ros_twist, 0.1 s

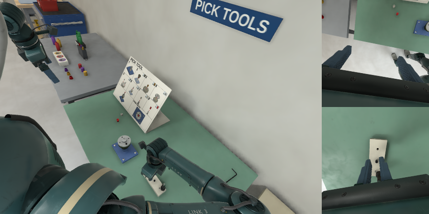R 326 -247 59, 0 1 -100, 97 -23 -1, 19. L 404 254 380, 30 2 -95, -54 -82 -19, 110. Base. Camera 29 -320 747, 71 20 -68, 37 -92 11

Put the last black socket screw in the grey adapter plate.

right_twist: {linear: {x: -0.002, y: -0.005, z: -0.005}, angular: {x: 0.01, y: -0.01, z: 0.07}}
right_gripper: {position: 0.019}
left_twist: {linear: {x: 0.000, y: 0.000, z: 0.000}, angular: {x: 0.00, y: 0.00, z: 0.00}}
left_gripper: {position: 0.110}
cmd_vel: {linear: {x: 0.000, y: 0.000}, angular: {z: 0.00}}
